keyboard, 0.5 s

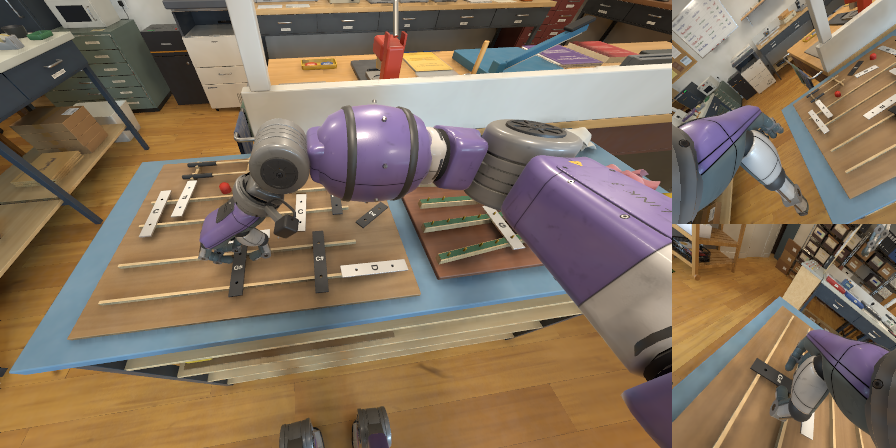R -166 359 198, 0 100 -1, -99 0 -17, 16, tips 18 25 106, 17 69 107, 6 43 74, -10 40 66. L -475 149 115, 0 100 0, 14 0 -99, 96, tips 15 12 123, 21 -106 124, 4 -106 125, -13 -107 122. Base. Head -8 52. Camera 411, 0 79 62, 100 0 0

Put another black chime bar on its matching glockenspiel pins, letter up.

R> a15 f4 s2
